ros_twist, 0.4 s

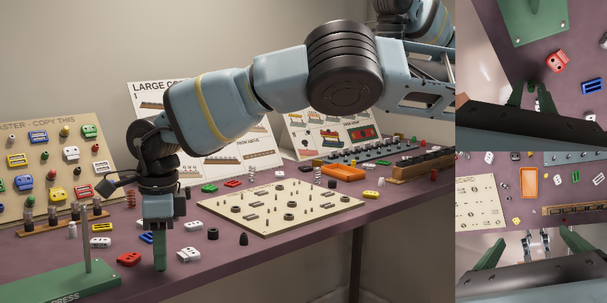R 496 -47 255, 0 0 -100, 0 -100 0, 110. L 534 621 24, 0 0 -100, 79 -61 0, 28. Base. Camera -87 1073 397, 69 -68 -24, -70 -71 0

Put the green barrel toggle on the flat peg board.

right_twist: {linear: {x: 0.000, y: 0.000, z: 0.000}, angular: {x: 0.00, y: 0.00, z: 0.00}}
right_gripper: {position: 0.110}
left_twist: {linear: {x: -0.001, y: 0.000, z: -0.001}, angular: {x: 0.00, y: 0.00, z: 0.00}}
left_gripper: {position: 0.008}
cmd_vel: {linear: {x: 0.000, y: 0.000}, angular: {z: 0.000}}
